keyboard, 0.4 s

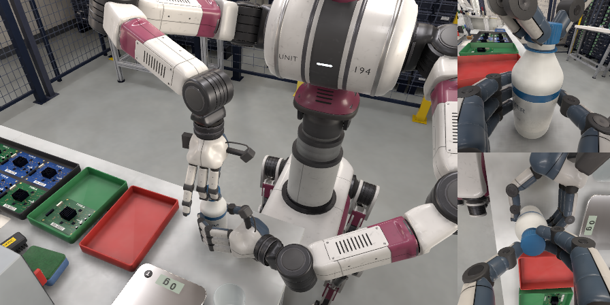R -46 542 542, -3 100 -6, -31 -6 -95, 25, tips 0 -22 143, 23 12 145, 0 20 146, -23 78 145. L -37 630 533, -70 17 70, 71 -1 71, 54, tips 0 38 144, 23 -33 147, 0 -34 146, -23 -34 147. Camera 697, -1 63 78, 100 1 0

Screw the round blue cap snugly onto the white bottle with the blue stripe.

R> d4 f1 w4 e48 x15 L> x15
